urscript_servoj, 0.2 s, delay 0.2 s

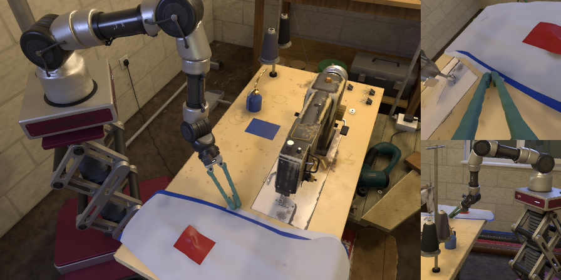R joints 23 71 -11 110 -145 44 32, 452 -421 20, 23 -72 -65, -97 -10 -23, 0. Torso joints 280. Camera 264 -966 856, 16 70 -70, 96 -28 -5
servoj([0.4098, 1.2437, -0.1992, 1.9280, -2.5243, 0.7595, 0.5535])
rq_move(255)
set_torso([0.280])

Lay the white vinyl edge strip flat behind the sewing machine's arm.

servoj([0.3848, 1.2410, -0.1896, 1.9503, -2.5001, 0.7743, 0.5570])
